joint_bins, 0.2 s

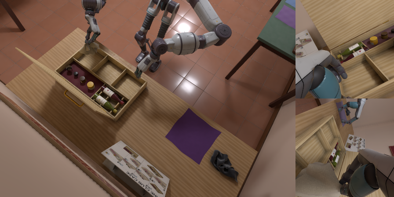R joints 64 24 -26 112 42 -78 -52, 790 -80 1083, 69 -13 -71, 19 98 0, 0, tips 19 49 154, 30 66 156, 6 59 153. L joints 82 70 -62 114 59 -60 48, 708 333 994, 0 -14 -99, -100 1 0, 50, tips 21 -23 153, 30 -93 154, 6 -93 155. Torso joints 480. Base. Camera 1331 729 2197, -37 -18 -91, -59 80 8

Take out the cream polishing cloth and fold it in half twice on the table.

129 126 126 127 125 127 130 0 128 128 128 128 128 128 128 128 128 128 128 128 128 128 128 128 108 128 128 128 128 128 128 128 128 128 128 128 121 128
